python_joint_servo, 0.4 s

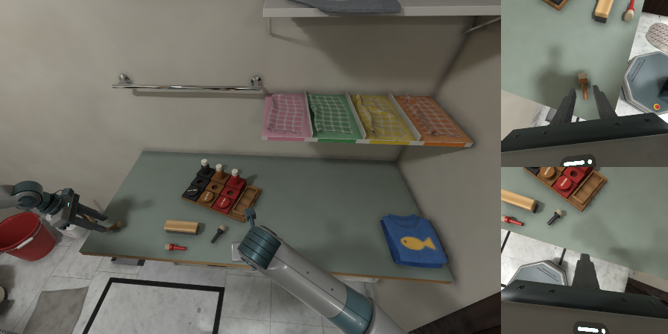R joints 50 49 -59 139 54 -95 52, 487 -190 148, 34 16 -93, 42 -91 0, 0. L joints 66 88 -99 120 80 -38 -18, 438 434 54, 28 -33 -90, -76 -65 0, 43. Torso joints 722. Base. Camera 194 -301 834, 66 26 -71, 35 -94 -3
right.servo_j([0.866, 0.856, -1.022, 2.431, 0.945, -1.654, 0.908])
right.gripper.move(0.000)
left.servo_j([1.148, 1.543, -1.722, 2.100, 1.394, -0.658, -0.318])
left.gripper.move(0.043)
torso.move(0.722)
base.move(0.000, 0.000, 0.000)

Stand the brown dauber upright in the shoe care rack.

left.servo_j([1.133, 1.534, -1.731, 2.084, 1.399, -0.624, -0.332])
